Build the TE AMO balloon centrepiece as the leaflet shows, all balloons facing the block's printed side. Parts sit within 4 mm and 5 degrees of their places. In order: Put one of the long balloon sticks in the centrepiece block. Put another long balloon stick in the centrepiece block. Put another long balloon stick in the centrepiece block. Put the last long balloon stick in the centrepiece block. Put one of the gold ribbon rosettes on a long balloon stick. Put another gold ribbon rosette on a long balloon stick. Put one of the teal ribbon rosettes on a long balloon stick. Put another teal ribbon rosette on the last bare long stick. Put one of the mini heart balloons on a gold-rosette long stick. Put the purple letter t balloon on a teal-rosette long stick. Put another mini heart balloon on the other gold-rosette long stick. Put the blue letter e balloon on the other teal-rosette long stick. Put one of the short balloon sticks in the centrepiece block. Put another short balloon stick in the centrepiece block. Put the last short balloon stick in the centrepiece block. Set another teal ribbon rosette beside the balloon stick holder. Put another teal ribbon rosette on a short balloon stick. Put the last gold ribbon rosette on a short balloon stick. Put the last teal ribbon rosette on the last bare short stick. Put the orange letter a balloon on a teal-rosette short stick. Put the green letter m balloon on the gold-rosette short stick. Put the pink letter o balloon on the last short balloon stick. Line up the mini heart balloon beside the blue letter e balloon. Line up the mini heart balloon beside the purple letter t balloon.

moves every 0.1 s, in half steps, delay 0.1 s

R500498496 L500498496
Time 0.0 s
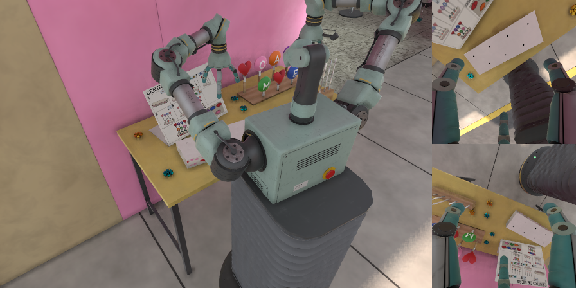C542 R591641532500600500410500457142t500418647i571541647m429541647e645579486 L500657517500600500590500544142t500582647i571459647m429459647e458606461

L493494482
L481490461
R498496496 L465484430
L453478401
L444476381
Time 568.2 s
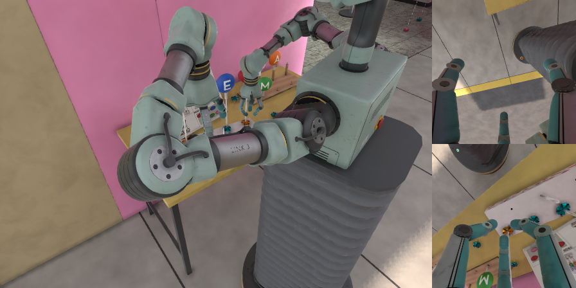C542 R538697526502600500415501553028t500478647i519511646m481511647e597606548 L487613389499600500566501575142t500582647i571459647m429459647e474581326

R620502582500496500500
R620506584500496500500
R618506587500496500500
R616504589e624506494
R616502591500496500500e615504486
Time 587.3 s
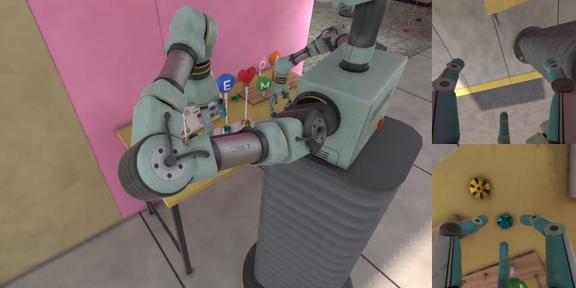C542 R578729580500600499409500542063t500460647i535520647m466520647e624627548 L487613389499600499566501575142t500582647i571459647m429459647e474581326

hold
hold
R502496500500502500500
hold
hold
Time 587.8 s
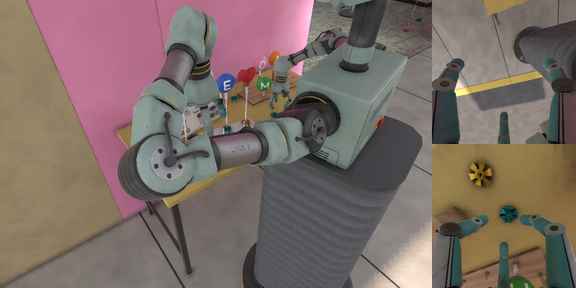C542 R579731585500600500410500543063t500460647i535520647m466520647e622629548 L487613389499600499566501575142t500582647i571459647m429459647e474581326

hold
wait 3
R500496496
hold
hold
hold
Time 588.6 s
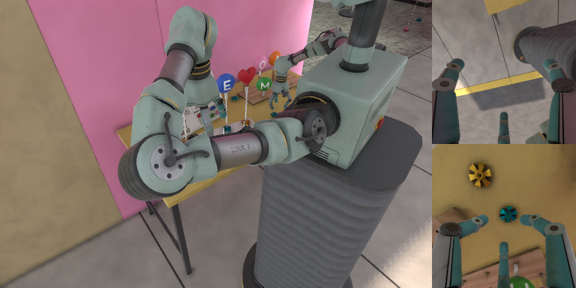C542 R579730585500600499410500543063t500460647i535520647m466520647e622629548 L487613389499600499566501575142t500582647i571459647m429459647e474581326

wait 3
R500502498502492500500
R498508496502484500500
R496516494500474500500
R494520494500466500500e482516495
R492524495500460500500e480520493
R492526495500458500500e476522494
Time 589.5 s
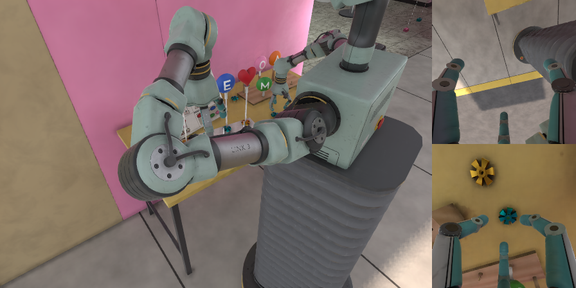C542 R579733584500600500405500532063t500460647i535520647m466520647e621631547 L487613389499600499566501575142t500582647i571459647m429459647e474581326

R492524495500458500500
R491524493500462500500
R492528495502470502500
R496534494502480502500
R498538498500488500500
